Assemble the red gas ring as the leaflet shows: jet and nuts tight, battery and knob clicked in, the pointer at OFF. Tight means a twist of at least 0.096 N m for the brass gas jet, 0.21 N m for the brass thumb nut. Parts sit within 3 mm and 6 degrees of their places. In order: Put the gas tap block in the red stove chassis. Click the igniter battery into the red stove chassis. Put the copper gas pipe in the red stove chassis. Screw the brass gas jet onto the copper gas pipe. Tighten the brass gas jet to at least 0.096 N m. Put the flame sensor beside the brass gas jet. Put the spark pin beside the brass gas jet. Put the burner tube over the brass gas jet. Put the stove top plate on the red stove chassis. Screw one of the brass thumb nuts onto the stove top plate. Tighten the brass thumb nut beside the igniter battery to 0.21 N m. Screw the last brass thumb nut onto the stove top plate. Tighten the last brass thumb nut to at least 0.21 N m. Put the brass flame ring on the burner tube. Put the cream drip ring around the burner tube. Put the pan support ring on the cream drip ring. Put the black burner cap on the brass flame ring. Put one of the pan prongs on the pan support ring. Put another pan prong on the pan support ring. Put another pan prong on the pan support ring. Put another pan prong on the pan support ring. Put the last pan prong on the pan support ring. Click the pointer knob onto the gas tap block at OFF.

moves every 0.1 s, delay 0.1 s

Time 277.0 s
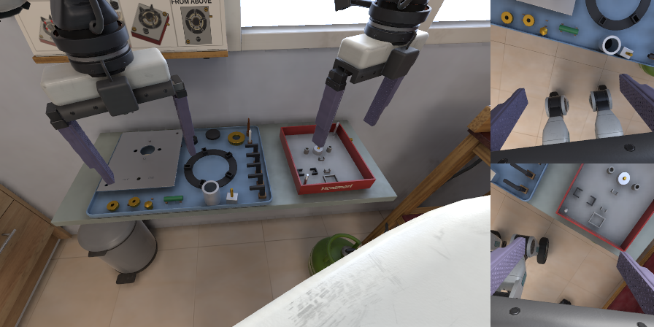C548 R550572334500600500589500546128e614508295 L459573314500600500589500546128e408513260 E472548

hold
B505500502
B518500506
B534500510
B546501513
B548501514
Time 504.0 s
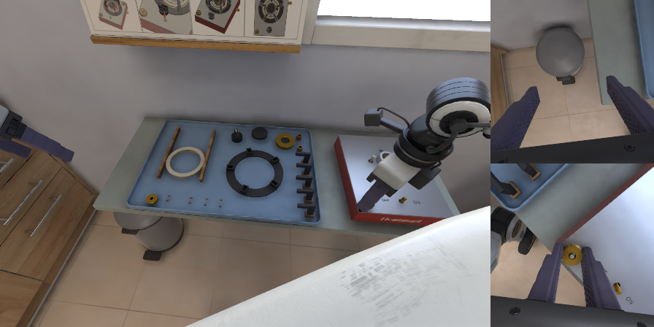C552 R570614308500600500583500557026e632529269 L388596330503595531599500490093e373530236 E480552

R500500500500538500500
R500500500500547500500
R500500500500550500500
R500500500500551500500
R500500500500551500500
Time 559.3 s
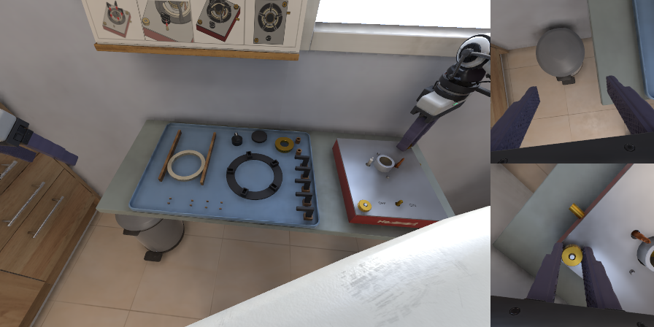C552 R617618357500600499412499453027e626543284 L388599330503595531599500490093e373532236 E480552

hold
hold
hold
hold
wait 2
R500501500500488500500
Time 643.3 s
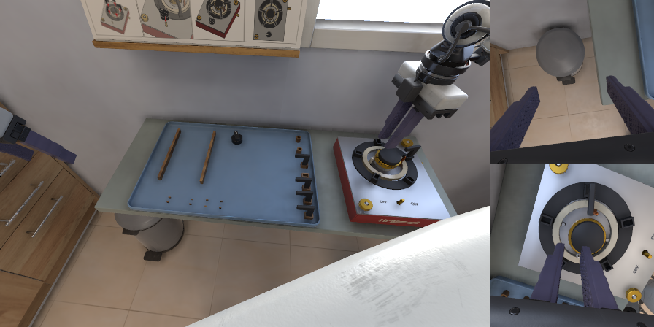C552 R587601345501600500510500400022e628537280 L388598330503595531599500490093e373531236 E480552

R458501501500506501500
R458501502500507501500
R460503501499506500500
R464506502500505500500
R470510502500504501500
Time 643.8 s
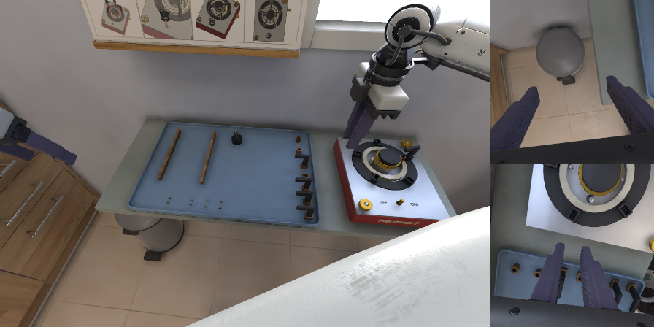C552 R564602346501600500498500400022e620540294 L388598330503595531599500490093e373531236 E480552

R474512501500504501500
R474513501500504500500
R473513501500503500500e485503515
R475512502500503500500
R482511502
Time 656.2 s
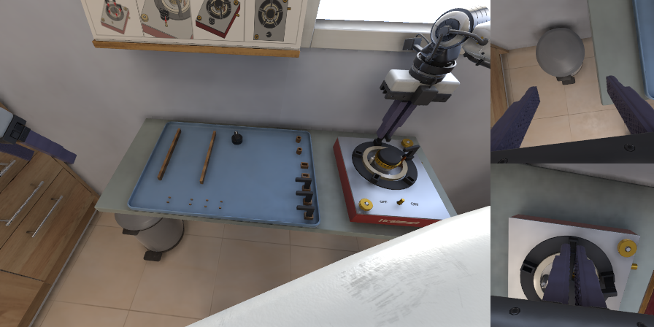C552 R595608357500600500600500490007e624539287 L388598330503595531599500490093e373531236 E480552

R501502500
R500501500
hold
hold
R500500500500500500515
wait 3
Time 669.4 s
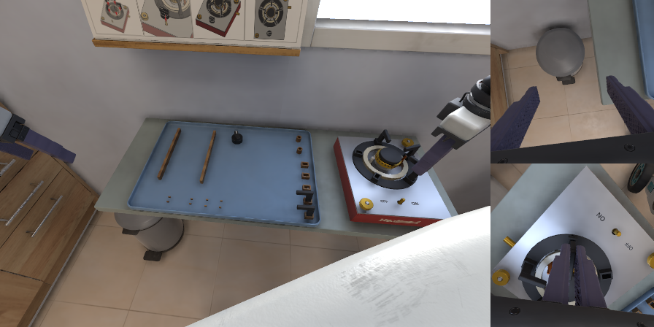C552 R602604325500600499414500449007e635530258 L388597330503595531599500490093e373531236 E480552

hold
hold
R501501500
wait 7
R501502500
R501503500
hold
R501504500
hold
hold
R501503501
R501502501
R500502501
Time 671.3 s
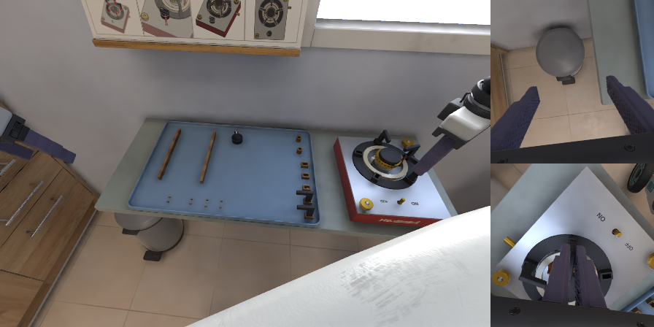C552 R603604325500600499414499449007e635530258 L388597330503595531599500490093e373531236 E480552

hold
hold
hold
hold
hold
hold
hold
R499502501
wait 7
R499501501
hold
hold
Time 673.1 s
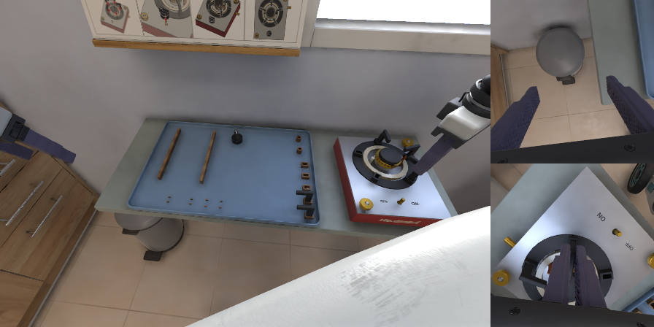C552 R602604325500600499414500449007e635530258 L388597330503595531599500490093e373531236 E480552

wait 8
R498501501
hold
hold
R499502500
hold
hold
hold
R499503500
hold
hold
R500503500
R500502500
hold
R500501500
hold
R500501499
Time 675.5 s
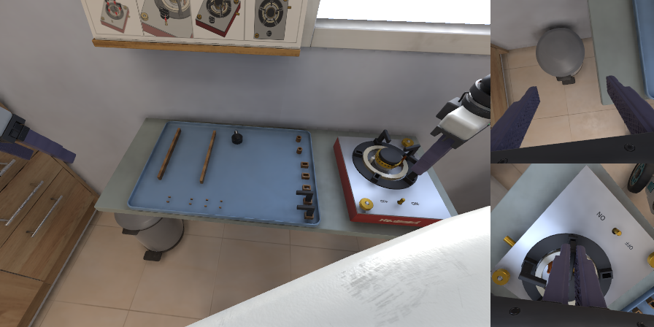C552 R602604326500600499414500449007e635530258 L388597330503595531599500490093e373531236 E480552

hold
hold
hold
R501501499
hold
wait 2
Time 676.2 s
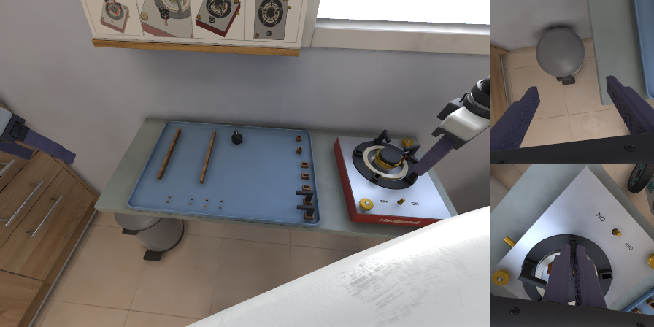C552 R602604325500600500414500449007e635530258 L388597330503595531599500490093e373531236 E480552

hold
hold
hold
R501501499
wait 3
R500501500
R499503500
R499503500
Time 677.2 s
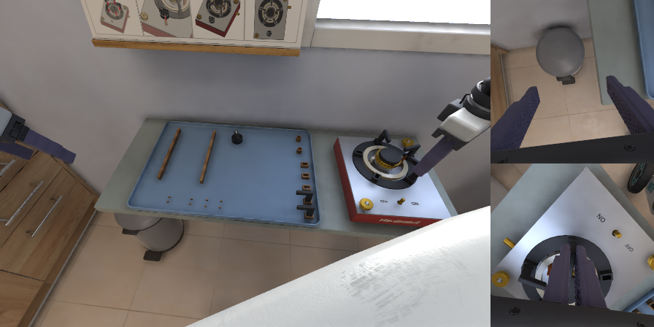C552 R603605325500600499414500449007e635530258 L388597330503595531599500490093e373531236 E480552

R500503500
R500503501
R500503501
R500503501
R500503500
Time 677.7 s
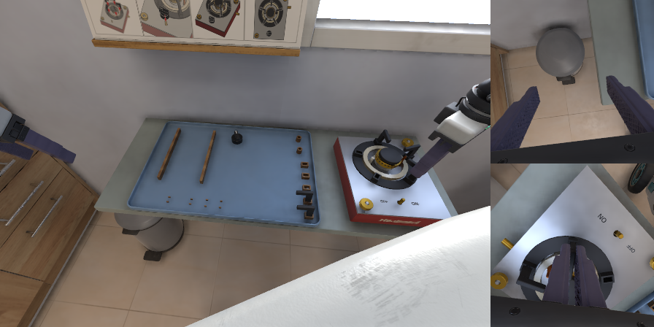C552 R603607325500600499414500449007e635530258 L388597330503595531599500490093e373531236 E480552

hold
hold
hold
R500501500
hold
hold
hold
R500502500
hold
hold
R500502500500500500515
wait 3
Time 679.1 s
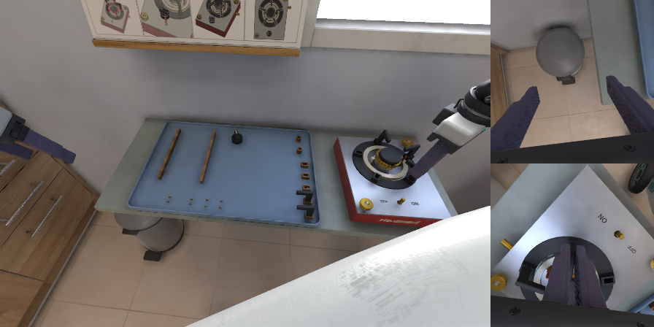C552 R603608325500600499414500449011e635530258 L388597330503595531599500490093e373531236 E480552

hold
hold
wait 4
R500497500
R500491500
R500488500
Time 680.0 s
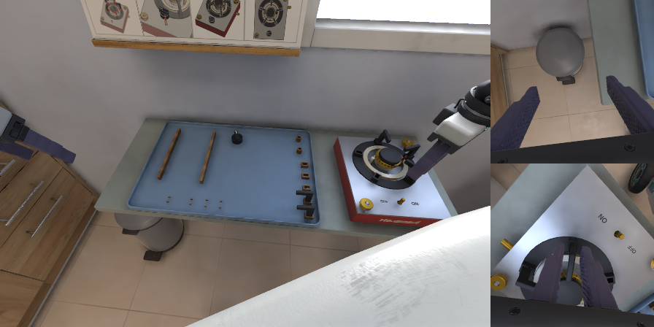C552 R603607325500600499414500449022e635530258 L388597330503595531599500490093e373531236 E480552

R500488501
R500488500
R499488500
R500491500
R500495501
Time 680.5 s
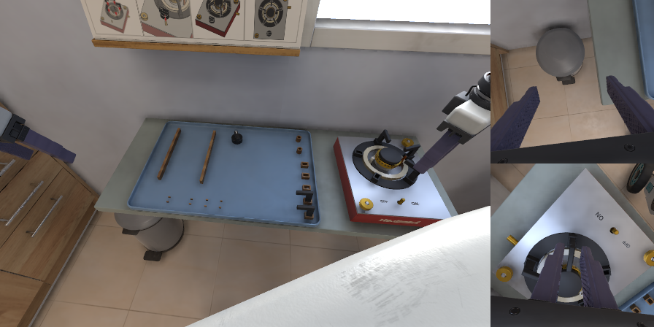C552 R602600325500600499414500449022e635530258 L388597330503595531599500490093e373531236 E480552

R500499500
hold
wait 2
R486500498500494500500
R473501496500488500500
R467501495499485499500
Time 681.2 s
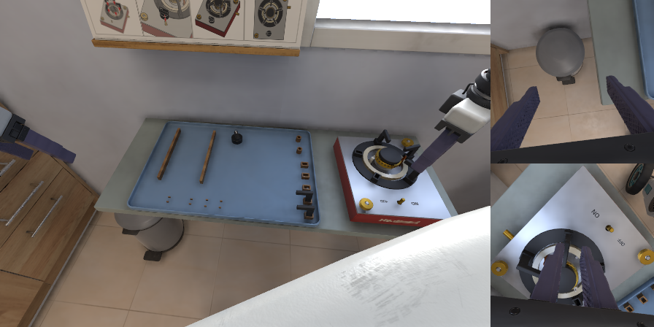C552 R597600324500600499419500442022e634530260 L388597330503595531599500490093e373531236 E480552

R467501495499485499500
R468501496499486500500
R469501496499486500500
R468501496500485500500
R468501496500485500500
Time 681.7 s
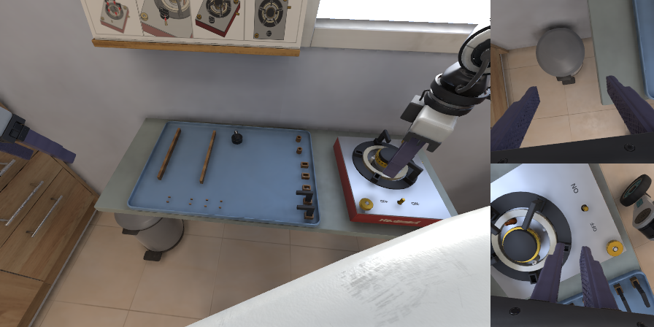C552 R581600322502600498436500423022e633533269 L388597330503595531599500490093e373531236 E480552

R468501496499486499500
R468502497499486499500
R470505497499486500500e488505526
R471508496499487500500
R471509496500488500500
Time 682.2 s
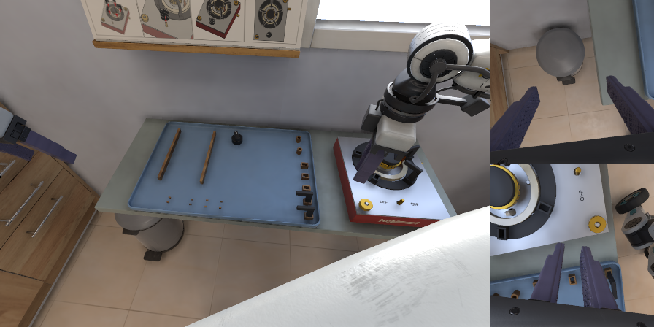C552 R562604320504600498461500408022e625539286 L388598330503595531599500490093e373532236 E480552

R471510496500488500500e485507524
R472510496500488500500
R472509496500488500500
R472510495500488500500
R473510496500489500500
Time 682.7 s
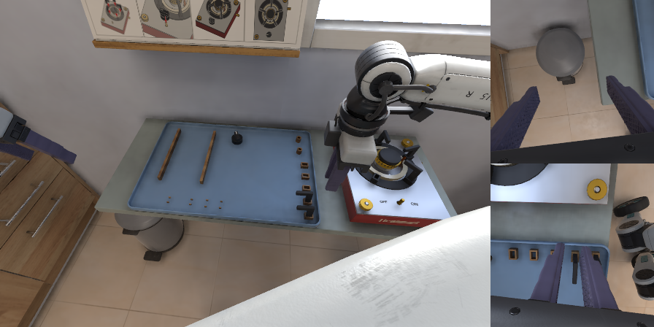C552 R548608318505600499481500402022e618541296 L388598330503595531599500490093e373531236 E480552

R481511498500493500500
R490512500
R494512500
R495512500
R497511500
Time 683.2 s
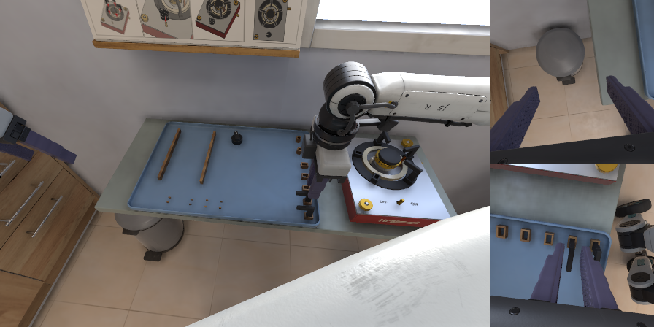C552 R540614317506600499490500401022e610546303 L388598330503595531599500490093e373531236 E480552

R499509500
R501509500
R501509500
R500509501
R500508500
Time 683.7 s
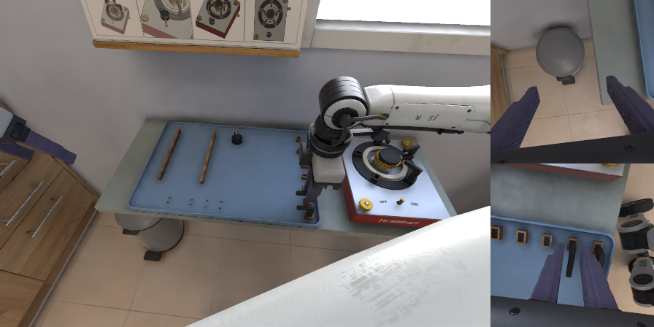C552 R540620318506600499490500401022e610548303 L388598330503595531599500490093e373531236 E480552

R500505500
hold
hold
R500500500500500500494
hold
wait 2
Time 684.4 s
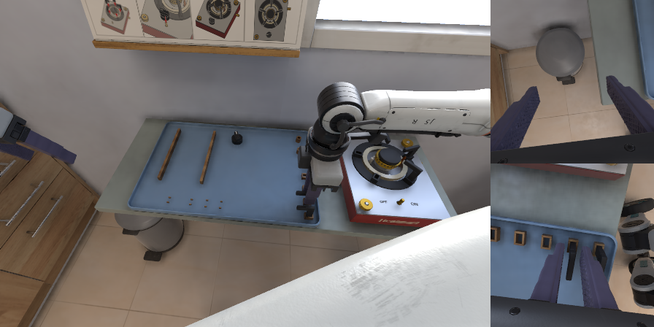C552 R540621317505600499490500401018e610549303 L388598330503595531599500490093e373531236 E480552

R500500500500500500494
hold
R500500500500500500497
hold
R500500500500500500497
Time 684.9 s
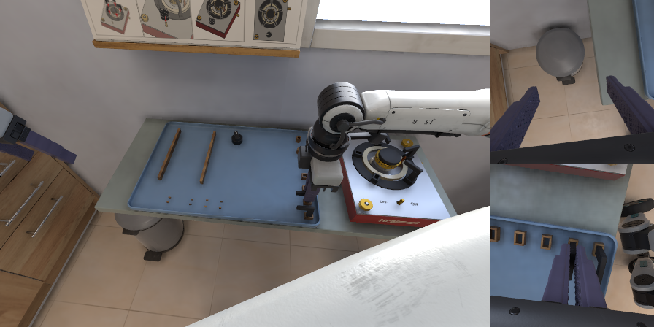C552 R540621317505600499490500401008e610549303 L388598330503595531599500490093e373531236 E480552

hold
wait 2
R500497500
R500494500
R500493500
R499494500
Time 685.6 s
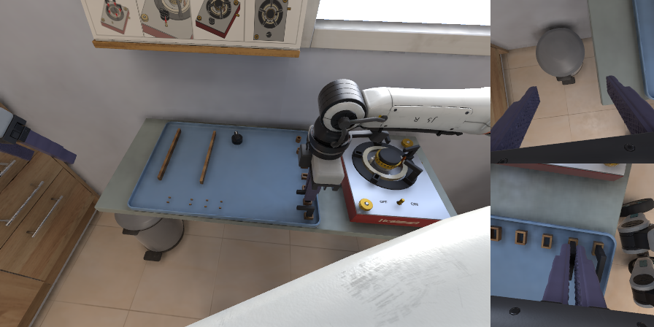C552 R540620317505600499490500401007e610548303 L388598330503595531599500490093e373531236 E480552

R499494500
R500494500500502500500
R503492502500508500500
R506490504500515501500
R507489504500519501500
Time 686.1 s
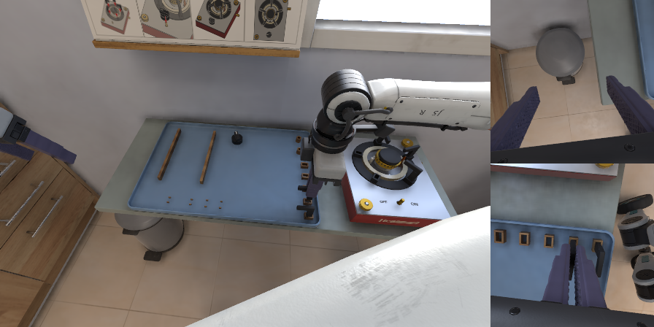C552 R540616318505600499481500402007e610547303 L388598330503595531599500490093e373531236 E480552

R507489504500519501500
R507489504500519501500
R507489505500519500500
R507489505501519500500
R507489505501519500500
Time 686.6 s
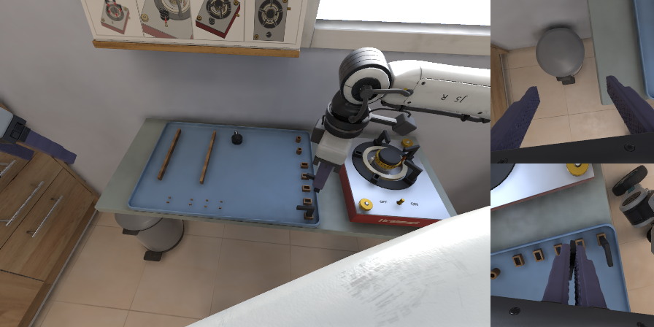C552 R544610321503600498447500415007e614544300 L388598330503595531599500490093e373531236 E480552

R508492504500518501500
R508495505500518501500e506493494
R508496506500519500500
R507495506501519499500
R508496506501519500500
